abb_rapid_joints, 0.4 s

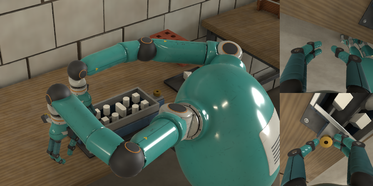R joints 126 0 -75 45 -82 92 54, 466 212 943, 0 0 -100, -95 -31 0, 39, tips 0 -28 145, 12 28 147, -12 27 147. L joints 115 121 -79 116 -69 98 -77, 347 459 1029, -1 0 -100, -15 -99 0, 24, tips 0 21 146, 12 -20 146, -12 -20 147. Torso joints 414. Base. Camera -391 1312 2059, 39 -72 -58, -87 -49 2
T_ROB_R: MoveAbsJ [126.3,0.0,-75.1,45.4,-82.0,92.0,54.4], vmax, fine, tool0;
T_ROB_R: g_MoveTo 38.7;
T_ROB_R: Set_thumb [0.0,-28.4,145.3];
T_ROB_R: Set_index [11.5,27.6,146.8];
T_ROB_R: Set_middle [-11.5,27.2,146.8];
T_ROB_L: MoveAbsJ [115.3,120.6,-79.1,115.7,-69.0,98.0,-76.7], vmax, fine, tool0;
T_ROB_L: g_MoveTo 23.7;
T_ROB_L: Set_thumb [0.0,20.9,145.7];
T_ROB_L: Set_index [11.5,-19.9,146.4];
T_ROB_L: Set_middle [-11.5,-19.9,146.5];
Set_torso [414.0];
Set_base [0.0,0.0,0.0];

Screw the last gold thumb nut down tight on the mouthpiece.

T_ROB_R: MoveAbsJ [125.9,-0.3,-74.1,45.1,-83.2,92.6,6.0], vmax, fine, tool0;
T_ROB_R: Set_thumb [0.0,-28.4,145.2];
T_ROB_R: Set_index [11.5,27.7,146.7];
T_ROB_R: Set_middle [-11.5,26.6,146.8];
T_ROB_L: Set_thumb [0.0,20.6,144.9];
T_ROB_L: Set_index [11.5,-20.7,145.8];
T_ROB_L: Set_middle [-11.5,-20.8,145.9];
